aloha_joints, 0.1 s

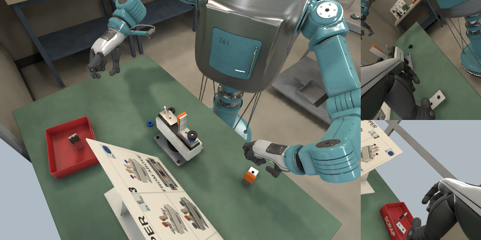R joints 122 58 -106 120 -139 63 -102, 593 -240 212, 43 0 -90, 90 0 43, 22, tips 16 21 106, 17 72 107, 6 44 74. L joints 70 36 -37 70 92 -103 -74, 539 254 71, 0 0 -100, 20 98 0, 23, tips 17 -20 107, 17 -73 107, 6 -43 74. Torso joints 255. Base. Camera 885 196 622, -53 -31 -79, -52 86 1
[1.217, 0.635, -0.654, 1.228, 1.613, -1.800, -1.296, 0.24, 0.017, -0.020, 0.107, 0.017, -0.073, 0.107, 0.006, -0.043, 0.074, 2.121, 1.014, -1.844, 2.101, -2.425, 1.095, -1.778, 0.23, 0.016, 0.021, 0.106, 0.017, 0.072, 0.107, 0.006, 0.044, 0.074, 0.255, 0.000, 0.000, 0.000]

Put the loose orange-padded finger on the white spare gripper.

[1.167, 0.636, -0.656, 1.224, 1.591, -1.753, -1.321, 0.24, 0.017, -0.020, 0.107, 0.017, -0.074, 0.108, 0.006, -0.043, 0.074, 2.121, 1.014, -1.844, 2.100, -2.424, 1.095, -1.779, 0.23, 0.016, 0.021, 0.106, 0.017, 0.072, 0.107, 0.007, 0.044, 0.074, 0.255, 0.000, 0.000, 0.000]
